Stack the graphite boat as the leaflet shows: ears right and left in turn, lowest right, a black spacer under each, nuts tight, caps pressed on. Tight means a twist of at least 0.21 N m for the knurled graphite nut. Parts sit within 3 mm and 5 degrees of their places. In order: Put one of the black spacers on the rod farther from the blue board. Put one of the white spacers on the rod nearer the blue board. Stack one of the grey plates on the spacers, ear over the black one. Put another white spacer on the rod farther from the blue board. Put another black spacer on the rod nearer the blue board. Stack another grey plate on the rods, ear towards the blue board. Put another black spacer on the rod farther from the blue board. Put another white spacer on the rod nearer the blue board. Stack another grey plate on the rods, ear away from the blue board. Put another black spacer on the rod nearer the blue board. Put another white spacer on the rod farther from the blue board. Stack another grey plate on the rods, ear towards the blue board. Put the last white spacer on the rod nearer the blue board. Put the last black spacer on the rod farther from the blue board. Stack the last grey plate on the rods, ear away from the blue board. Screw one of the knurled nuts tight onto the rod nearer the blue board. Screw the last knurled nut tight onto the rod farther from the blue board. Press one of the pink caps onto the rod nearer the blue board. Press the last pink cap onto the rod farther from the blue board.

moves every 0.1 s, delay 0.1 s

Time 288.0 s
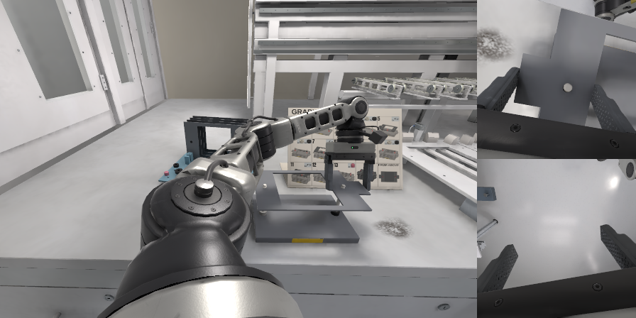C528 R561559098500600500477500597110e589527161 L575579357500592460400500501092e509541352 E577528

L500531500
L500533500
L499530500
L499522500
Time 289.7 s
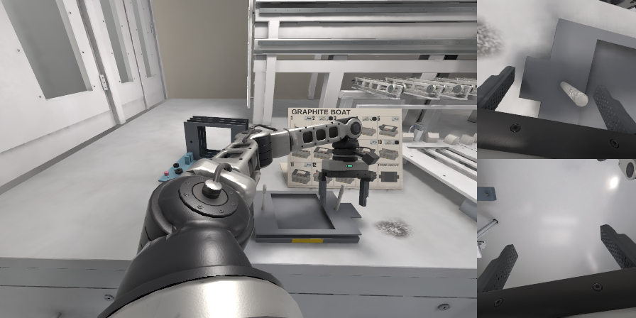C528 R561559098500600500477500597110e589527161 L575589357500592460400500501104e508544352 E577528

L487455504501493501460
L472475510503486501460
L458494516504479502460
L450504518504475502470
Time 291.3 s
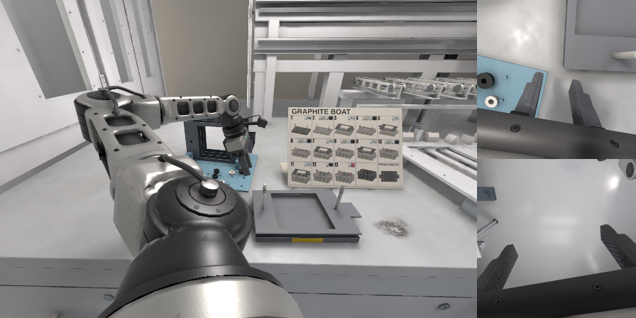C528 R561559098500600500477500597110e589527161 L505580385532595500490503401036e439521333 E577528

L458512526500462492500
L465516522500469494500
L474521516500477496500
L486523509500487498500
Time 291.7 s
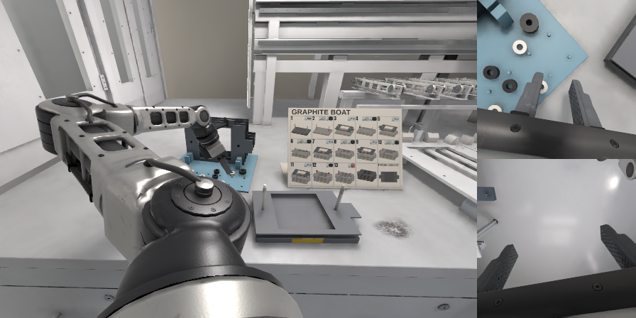C528 R561559098500600500477500597110e589527161 L488587396538591519543501410036e431523325 E577528

L495521503
L499513501
L500504500500500500500
hold
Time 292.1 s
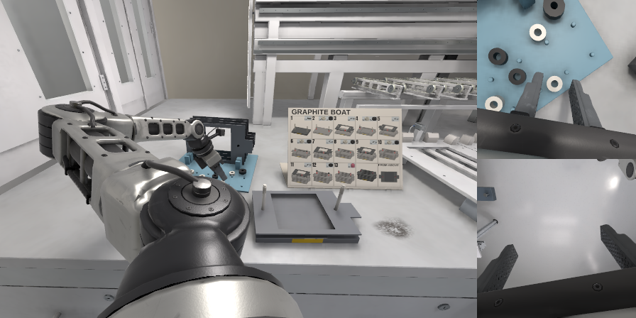C528 R561559098500600500477500597110e589527161 L484595399537590523553500415036e430526325 E577528

hold
L500507500
L500515500
L501518500
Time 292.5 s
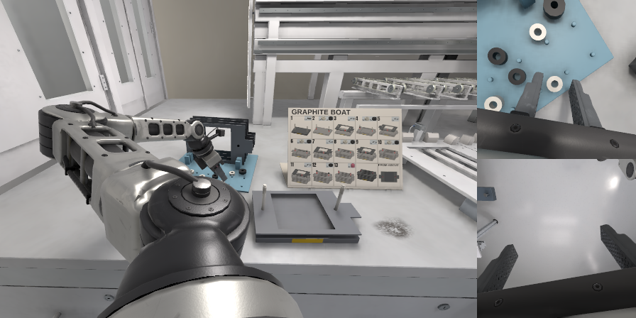C528 R561559098500600500477500597110e589527161 L484596399537590523554500416036e430526325 E577528

L501516499
L500509499
L500503500
hold
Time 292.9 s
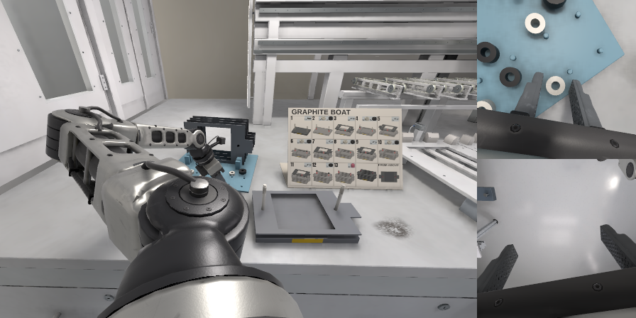C528 R561559098500600500477500597110e589527161 L484602398537590523553499415036e431528326 E577528

hold
L500500500501500500464
hold
hold
hold
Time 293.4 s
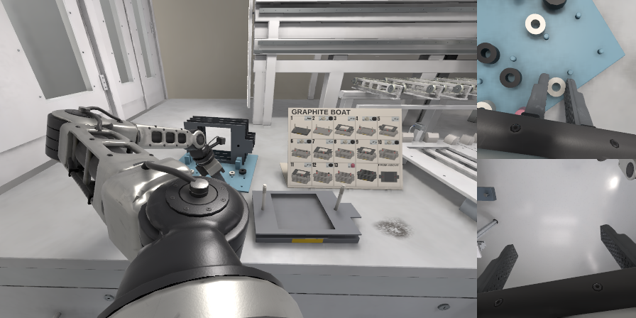C528 R561559098500600500477500597110e589527161 L484602398537590524553500415021e431528326 E577528

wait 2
L500489500
L502477499
L511466495499504500500
L523460492499509501500e502490500
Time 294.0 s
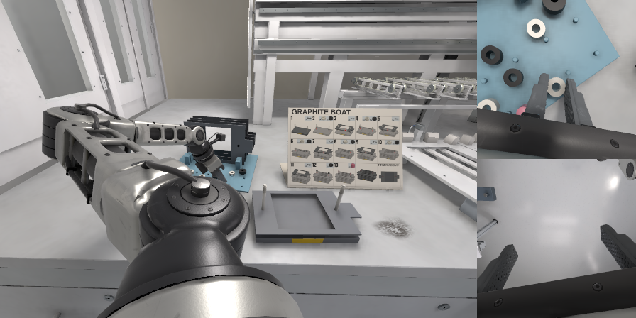C528 R561559098500600500477500597110e589527161 L484598398537590524554500416021e431526325 E577528

L534461488499513501500
L541466485499515501500
L544470484500516501500
L545472483500516501500
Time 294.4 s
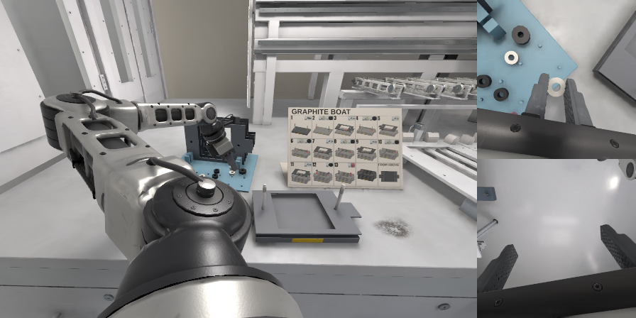C528 R561559098500600500477500597110e589527161 L498581393539591516538500408021e433521327 E577528

L546476481499516501500
L547480479499516501500
L548485478500516500500
L549489477500516499500
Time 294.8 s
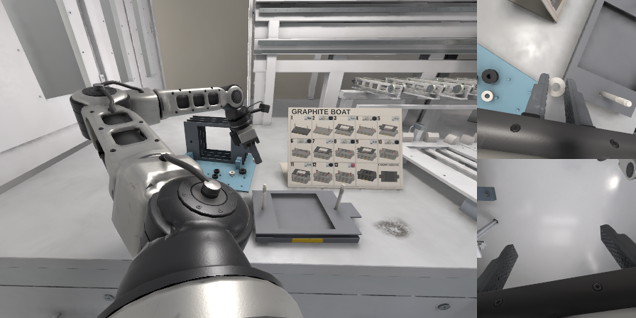C528 R561559098500600500477500597110e588527161 L517570385540592506515500401021e441520335 E577528

L549495475499516499500
L549499473499515499500e529513521
L549502473500514498500
L549503473500514498500
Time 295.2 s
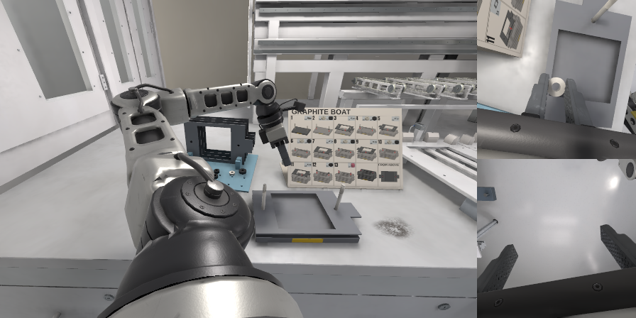C528 R561559098500600500477500597110e588527161 L539568375541591496491499400021e452523344 E577528

L548505473500514498500
L547504474500513498500
L538503478500511499500
L526503485500508499500
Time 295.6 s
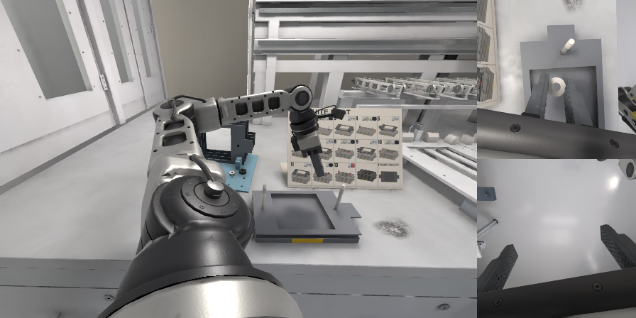C528 R561559098500600500477500597110e589527161 L560569363541590487471500404021e468530351 E577528

L513501493
L504500497
hold
hold
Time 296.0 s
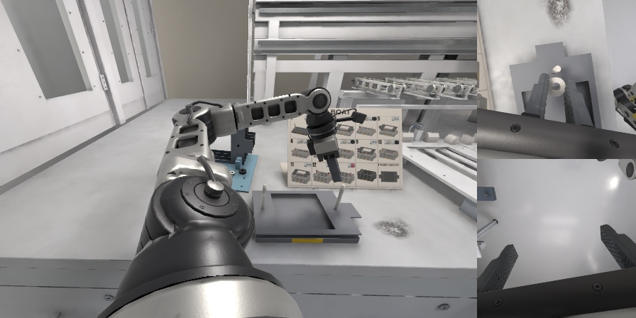C528 R561559098500600500477500597110e589527161 L567570359541590484464500407021e475533353 E577528

L505502498
L511503496
L513504495
L512503496
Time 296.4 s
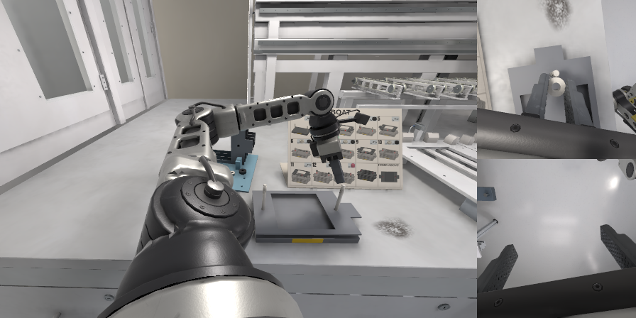C528 R561559098500600500477500597110e589527161 L569571358541590484464500407021e477533354 E577528

L507504497
L503505499
L500506500
L500507500
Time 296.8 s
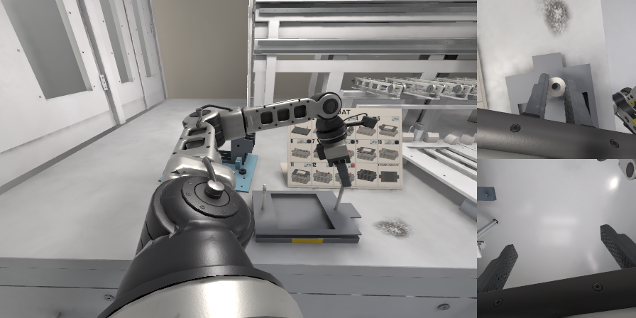C528 R561559098500600500477500597110e588527161 L573573357541590484464500407021e480535354 E577528

L500509500
L500513500
L500524500
L500534500
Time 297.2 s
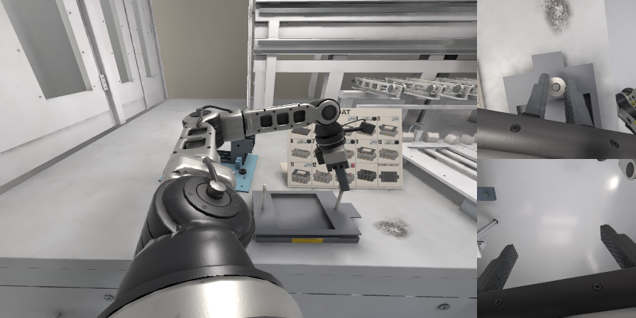C528 R561559098500600500477500597110e589527161 L573577357541590484464500407021e479535354 E577528

L500537500
L500534500
L500525500
L500515500
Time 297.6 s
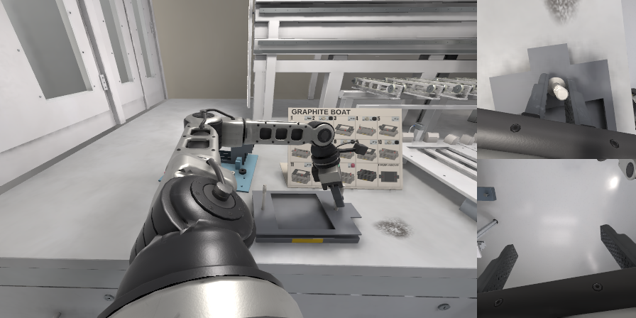C528 R561559098500600500477500597110e589527161 L573593357541590484464500407021e479536354 E577528

L500506500
L500501500500500501515
hold
hold
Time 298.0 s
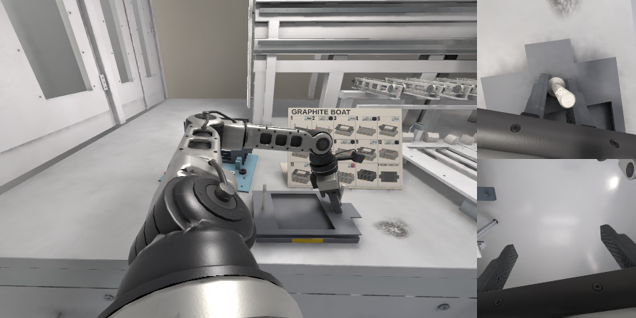C528 R561559098500600500477500597110e589527161 L573596357541590484464500407035e480537354 E577528

hold
hold
hold
L500489500
L500477500
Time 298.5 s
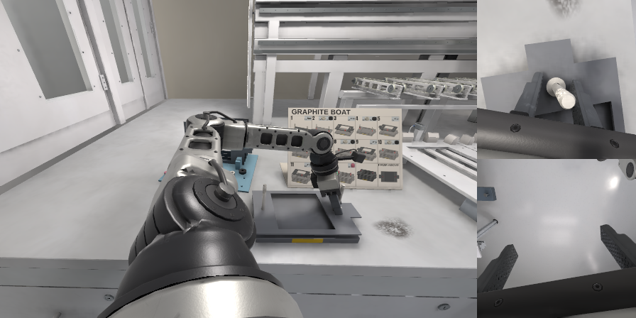C528 R561559098500600500477500597110e589527161 L573595357540590484464500407036e480537354 E577528

L500462500
L498453501
L488454506500498500500
L476463512500495500500
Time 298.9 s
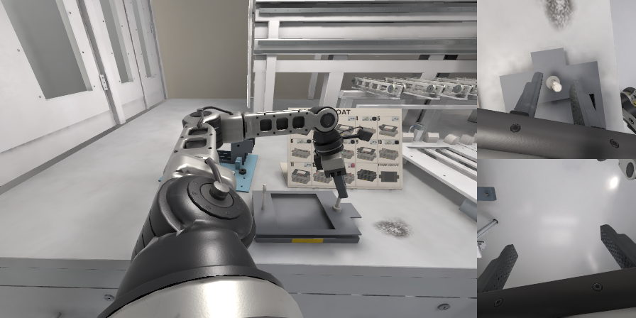C528 R561559098500600500477500597110e588527161 L572578357541590484464500407036e479535354 E577528

L463479518500492500500
L455493521500490501500e458483488
L451500523501489501500e459486485
L451500524501489501500e460486482
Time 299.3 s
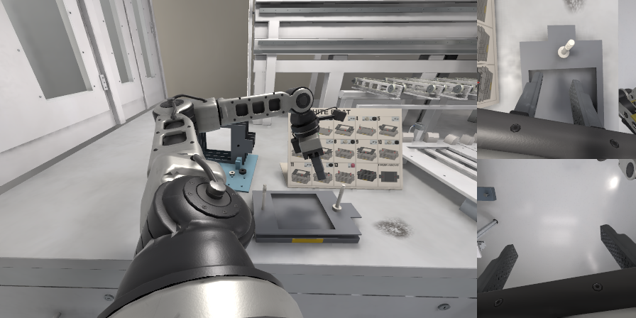C528 R561559098500600500477500597110e589527161 L555570365542590490477500403036e466528351 E577528

L451501524500489501500
L451502524500489501500
L452503525501487500500
L452505526501486500500
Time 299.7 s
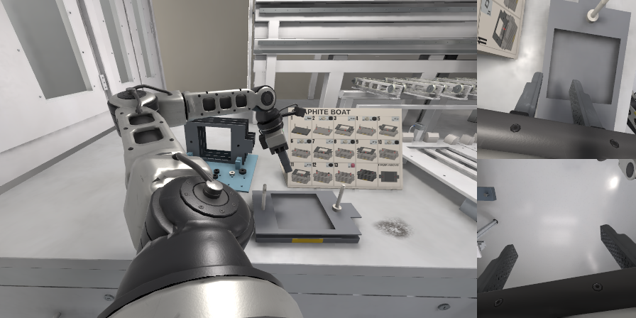C528 R561559098500600500477500597110e589527161 L534571375542591498494501400036e450523342 E577528

L453507527500484499500
L453509528500483498500
L454511528501482498500
L455513529501480498500
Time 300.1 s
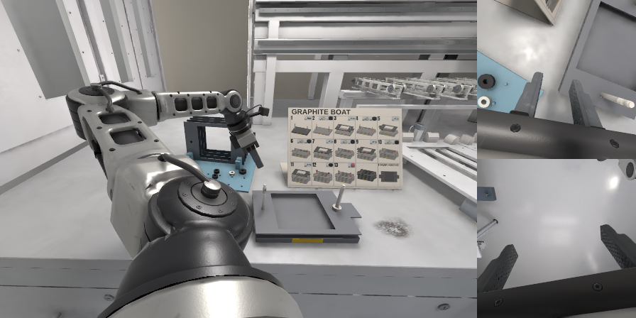C528 R561559098500600500477500597110e589527161 L513574387543590509518501402036e439520333 E577528

L456514529501479497500e486505486
L455515529502479497500
L455515529502480497500
L456515529501480497500
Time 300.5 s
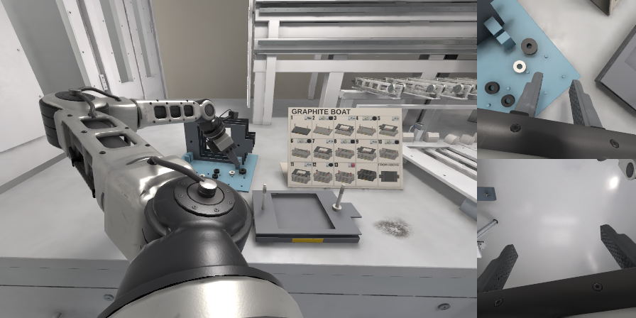C528 R561559098500600500477500597110e589527161 L491581401542587526550501414036e432522326 E577528

L460521526501481497500
L466526521501484497500
L479526513501491499500
L492522505500496500500
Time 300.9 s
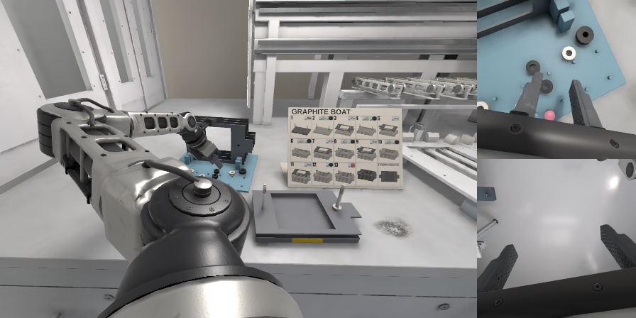C528 R561559098500600500477500597110e589527161 L477590410539585535568500427036e431525325 E577528

L499513501
hold
hold
L500500500
L500502500
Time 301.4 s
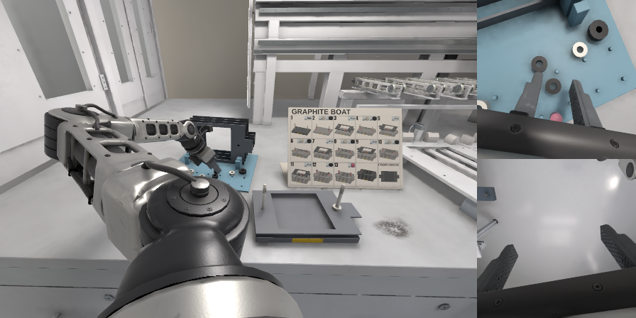C528 R561559098500600500477500597110e588527161 L477594410538585536569500428036e431527326 E577528

L500508500
L500514500
L500516500
L499516500
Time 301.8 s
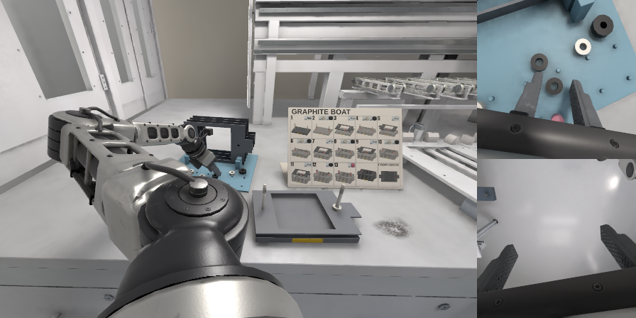C528 R561559098500600500477500597110e588527161 L476599410538585536569500428036e431528327 E577528

L500510500
hold
L500500500
L499500500500500500464
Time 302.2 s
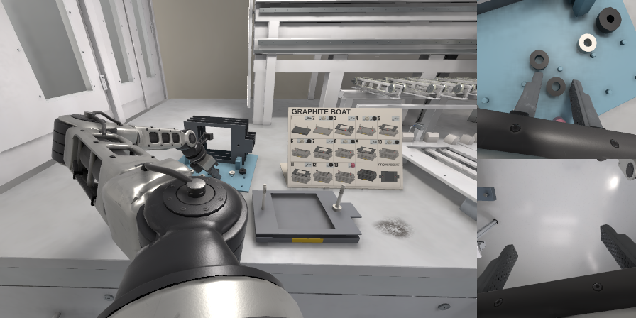C528 R561559098500600500477500597110e588527161 L477602410538585536569500428036e432530327 E577528

hold
hold
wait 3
L500488500
L501476499500501500500
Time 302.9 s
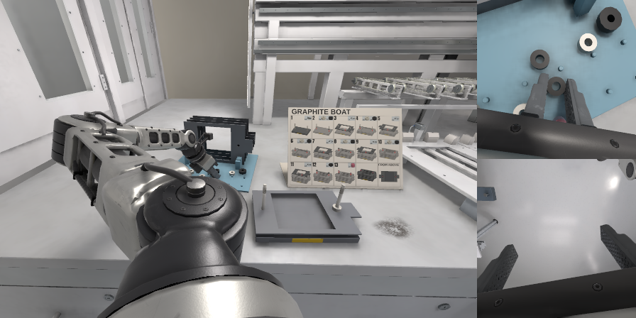C528 R561559098500600500477500597110e588527161 L476602410538585536569500428023e432530327 E577528

L507466493500507501500
L513462487500513501500
L517465481499517501500
L519471478499521501500
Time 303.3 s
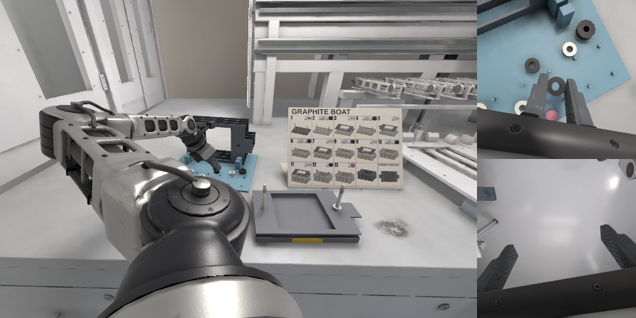C528 R561559098500600500477500597110e589527161 L480587407541586531559501419023e430524324 E577528

L520474477499522502500
L521474476499522502500
L521475476498522501500
L521477475498522501500
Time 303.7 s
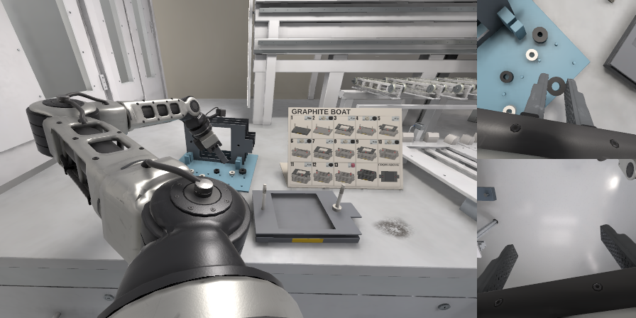C528 R561559098500600500477500597110e588527161 L487576398546587518534501406023e430523324 E577528

L522481472499522501500e502502503
L523485468499522500500
L525491463499522499500
L526496459499522498500
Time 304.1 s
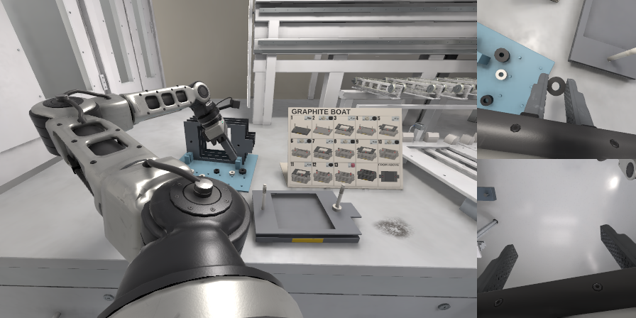C528 R561559098500600500477500597110e589527161 L497568385548588501502500400023e431523325 E577528

L527502455499522497500
L527506455499521497500
L522507463500516497500
L515506473499511497500
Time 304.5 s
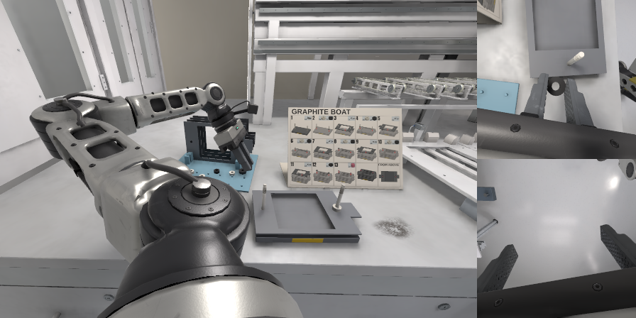C528 R561559098500600500477500597110e589527161 L509568367548586484470500405023e431524325 E577528

L507503486499506498500
L503501496
hold
hold
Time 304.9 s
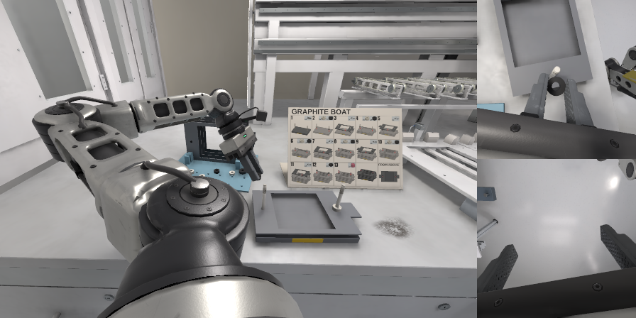C528 R561559098500600500477500597110e588527161 L513570359548585479459500409023e431525325 E577528

L505501498
L511503496
L513504495
L512504495e505502506
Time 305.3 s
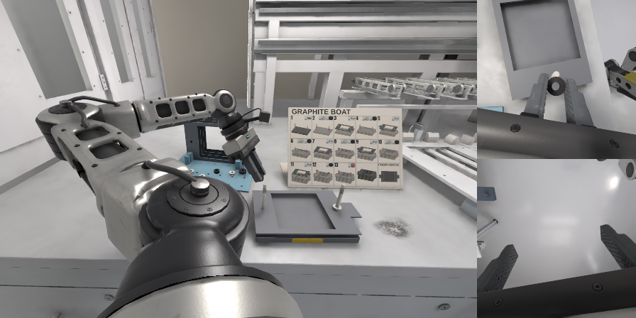C528 R561559098500600500477500597110e589527161 L515570358548585479459500409023e432525326 E577528

L508504496e503503504
L503505499e500502501
L500506500e500501500
L500506500e500501500
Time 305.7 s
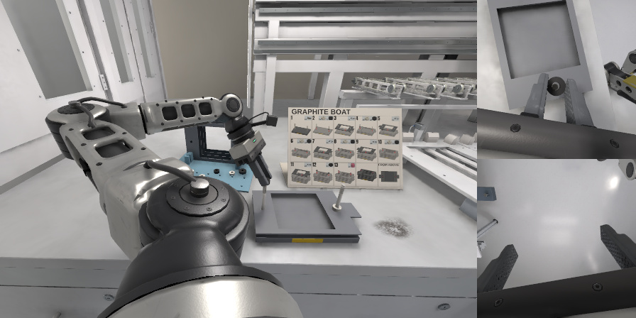C528 R561559098500600500477500597110e588527161 L519572357548585479460500409023e433526328 E577528

L499509500e500502500
L499515500
L500525500
L500533500
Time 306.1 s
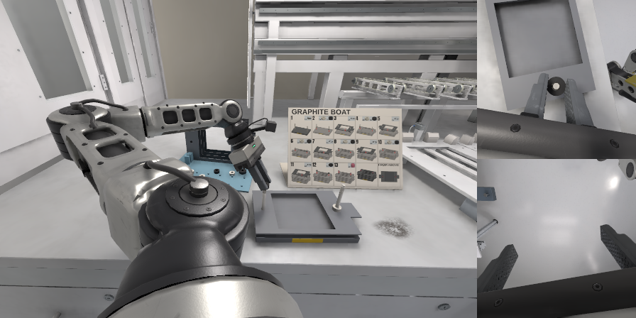C528 R561559098500600500477500597110e588527161 L518577357548585479460500409023e433527328 E577528

L500537500
L500534501
L500524501
L500514500
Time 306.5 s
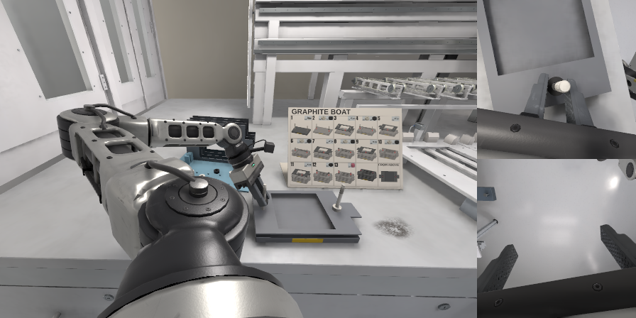C528 R561559098500600500477500597110e589527161 L519591357548585478460500409023e434528330 E577528

L500507500
L500502500500500501514
L500500500500500501513
hold
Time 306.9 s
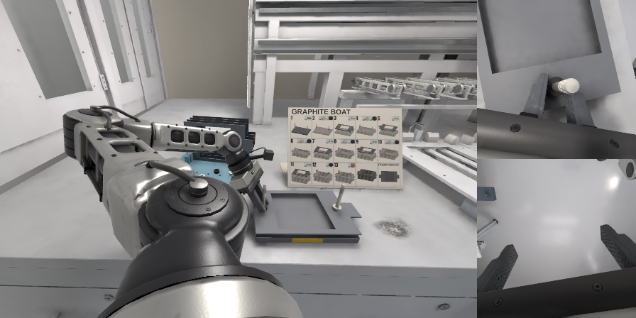C528 R561559098500600500477500597110e589527161 L519595357548585479460500408036e435528330 E577528

hold
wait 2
L500489500e498502498
L500476500e495501495
L500461500
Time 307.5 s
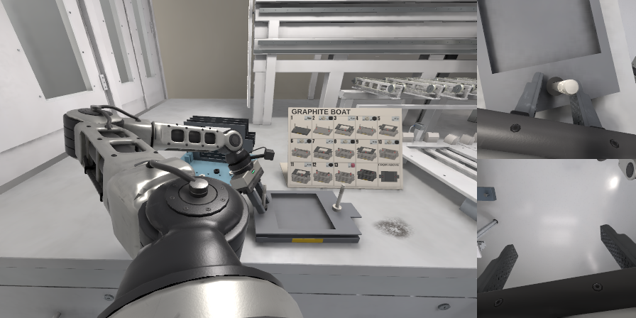C528 R561559098500600500477500597110e588527161 L519592357548585479460500408036e434529329 E577528

L500452501501500500500
L498455507506503501500
L497465514512507502540
L495480525520511503540
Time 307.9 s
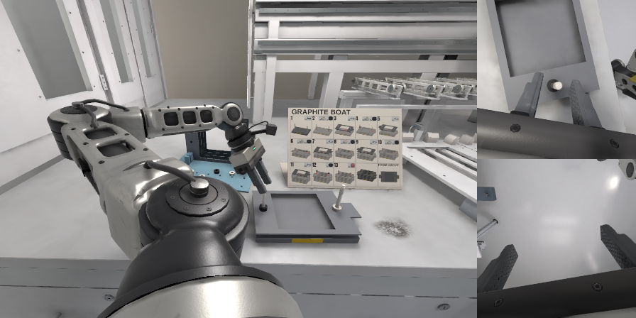C528 R561559098500600500477500597110e589527161 L518575358547586482458503409036e433526328 E577528

L494494533526514504540
L494499536529515505533e500499500
L494499537530515505500e499501499
L494498537530515505500e496500496
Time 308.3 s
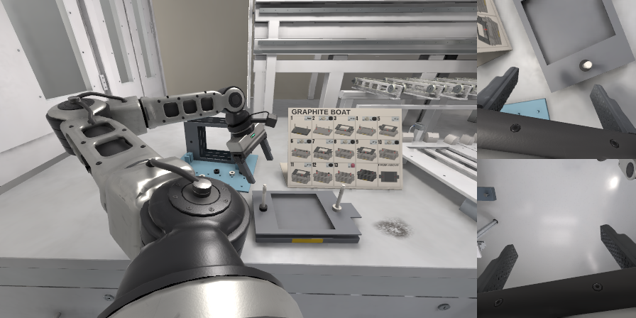C528 R561559098500600500477500597110e589527161 L516570371540592505441530425105e434524329 E577528

L493498537530515505500e495502495
L493499537530515506500
L493500538530514508500
L493504539529513512500
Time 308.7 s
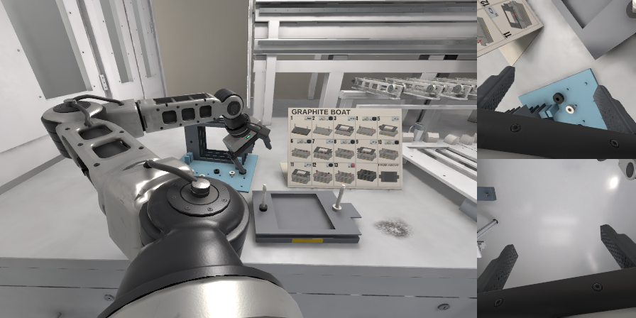C528 R561559098500600500477500597110e589527161 L513570387538585537424551460105e432525327 E577528

L492507540527511516500
L491509541526510518500
L491510542526509520500
L491511542526508520500
